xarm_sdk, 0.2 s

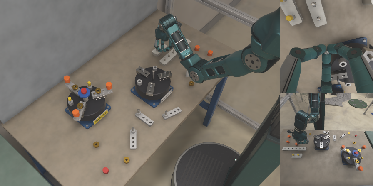R 529 -208 150, 0 0 -100, -51 86 0, 4, tips 0 -9 152, 9 5 152, -9 5 152. Camera 120 824 1221, 28 -53 -80, -88 -48 1
arm.set_servo_cartesian([529.2, -208.2, 150.4, -179.8, -0.1, -149.2])
arm.set_gripper_position(20)
arm.move_thumb(0.0, -9.4, 151.5)
arm.move_index(9.1, 5.2, 151.5)
arm.move_middle(-9.0, 5.2, 151.7)

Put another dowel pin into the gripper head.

arm.set_servo_cartesian([535.2, -173.0, 161.3, -180.3, 0.0, -147.7])
arm.set_gripper_position(77)
arm.move_thumb(0.0, 10.4, 139.4)
arm.move_index(-15.0, -8.2, 133.5)
arm.move_middle(15.9, -9.2, 132.8)
